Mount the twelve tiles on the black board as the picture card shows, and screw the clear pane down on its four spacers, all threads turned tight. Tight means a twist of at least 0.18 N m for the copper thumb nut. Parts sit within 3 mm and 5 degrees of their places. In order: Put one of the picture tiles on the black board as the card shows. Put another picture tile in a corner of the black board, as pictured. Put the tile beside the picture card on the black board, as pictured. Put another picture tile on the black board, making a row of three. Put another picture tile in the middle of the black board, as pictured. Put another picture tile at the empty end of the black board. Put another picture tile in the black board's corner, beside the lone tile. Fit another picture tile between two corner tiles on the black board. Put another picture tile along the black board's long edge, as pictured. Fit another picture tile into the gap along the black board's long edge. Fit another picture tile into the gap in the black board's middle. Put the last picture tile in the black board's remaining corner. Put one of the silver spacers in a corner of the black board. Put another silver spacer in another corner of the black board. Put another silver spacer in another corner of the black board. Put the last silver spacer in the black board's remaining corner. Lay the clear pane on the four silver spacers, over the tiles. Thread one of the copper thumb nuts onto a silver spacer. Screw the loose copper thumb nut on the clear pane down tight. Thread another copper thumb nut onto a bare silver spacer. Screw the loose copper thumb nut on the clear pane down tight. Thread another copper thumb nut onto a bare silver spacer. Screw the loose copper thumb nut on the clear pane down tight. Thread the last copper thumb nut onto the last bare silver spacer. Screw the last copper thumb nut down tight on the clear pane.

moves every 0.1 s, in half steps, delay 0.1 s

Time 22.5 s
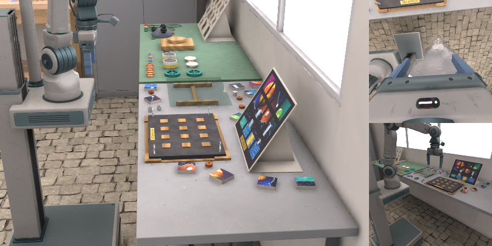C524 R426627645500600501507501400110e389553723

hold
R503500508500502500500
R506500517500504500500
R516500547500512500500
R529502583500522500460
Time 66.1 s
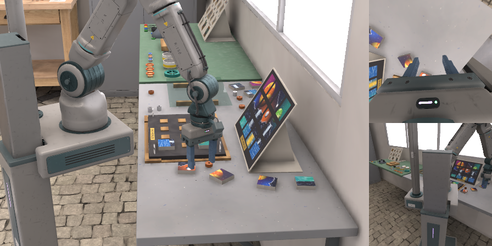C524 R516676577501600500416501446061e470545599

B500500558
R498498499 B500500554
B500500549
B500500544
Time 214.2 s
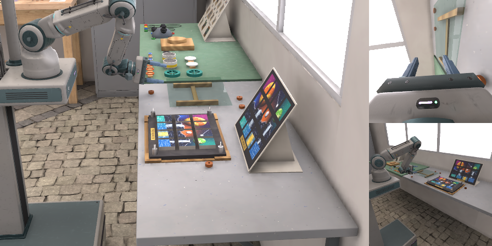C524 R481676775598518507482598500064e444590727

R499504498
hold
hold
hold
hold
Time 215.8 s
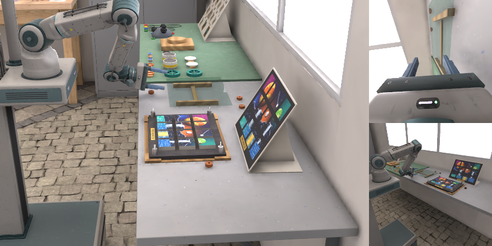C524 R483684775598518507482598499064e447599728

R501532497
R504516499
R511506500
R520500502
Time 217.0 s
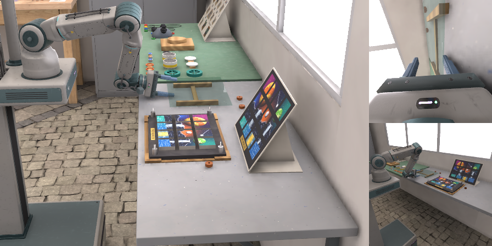C524 R493691775598518507482598500056e449604729

R496494499
R493496498499498498479
R493496498501500496500
R495496498502500493484
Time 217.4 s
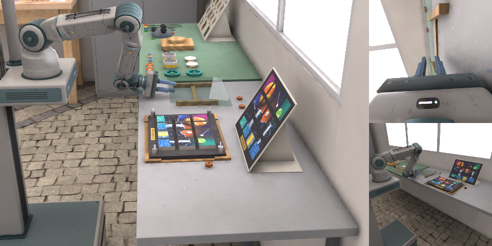C524 R492691775598517508483599499016e449604729

R496496499
R496496499501500496500
hold
hold
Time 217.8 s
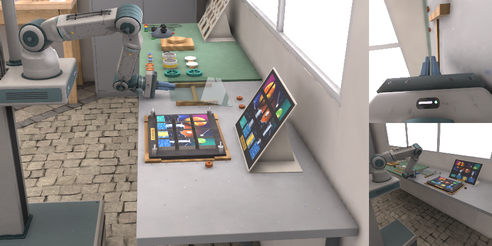C524 R492691775599513508487599500004e449606730

hold
hold
R497492499501500496500
R497484499500500494500
R499468498502500487500
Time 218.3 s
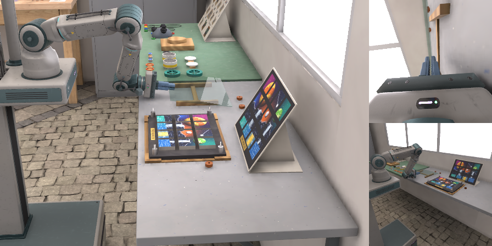C524 R492690775599513508487599500004e449606730

R499454496502500480500
R497452480503500478500
R494458458502500480500
R488474424502500487500
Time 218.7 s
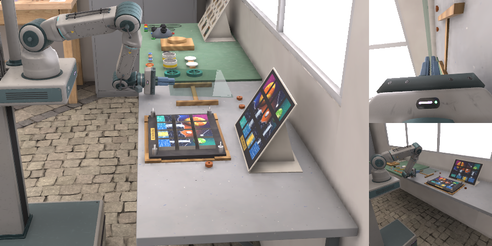C524 R492683774600504508496600501004e448604729

R484488400
R481494384501502496500
R482492381
R482492381
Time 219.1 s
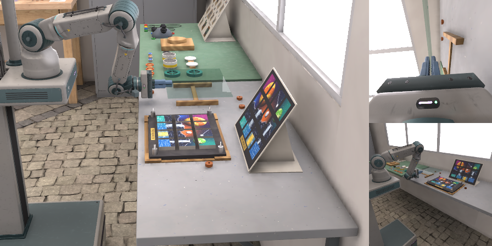C524 R489680755600499509500600501004e445599718

R482494381
R482496381
R486500380e469490443
R488498379e470492449
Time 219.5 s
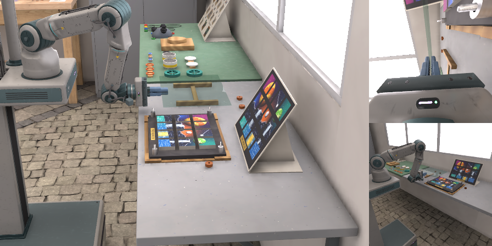C524 R485680731600499509500600501004e438595704

R486496380500504494500e469494447
R484496381e470496449
R482496381e468498450
R481496384
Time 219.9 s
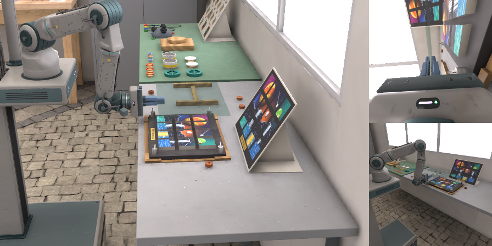C524 R483680706600499508501600501004e432593694

R479496385
R482498388
R485500397
R486508418
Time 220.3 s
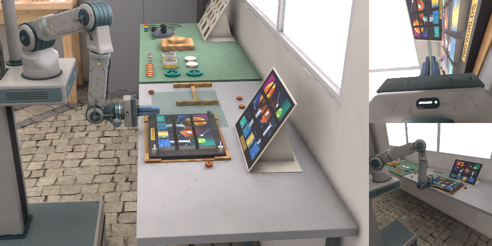C524 R479680682600499508501600501004e424593684

R490514440
R493518467501502496500
R497516484
R497510497
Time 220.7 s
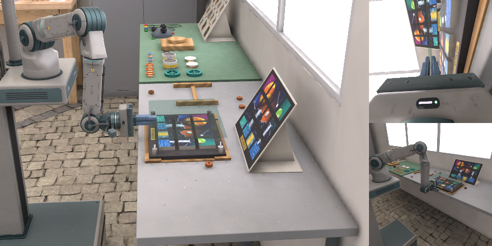C524 R478683669600498507502600501004e421597678

hold
hold
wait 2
R498496501501498496500
hold
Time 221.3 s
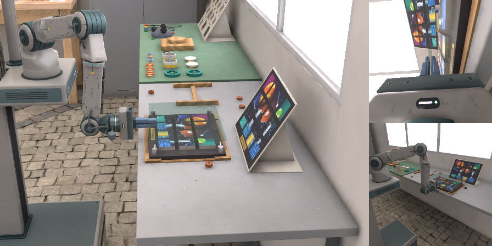C524 R478685669600498507502600501004e421598678

R496496501
hold
hold
hold
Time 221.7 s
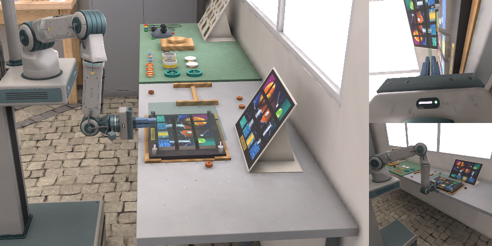C524 R477685669600498508502600501004e421598678

R498500501
R498506501
R498510501
R497514499e509518501
R497516499e509518501
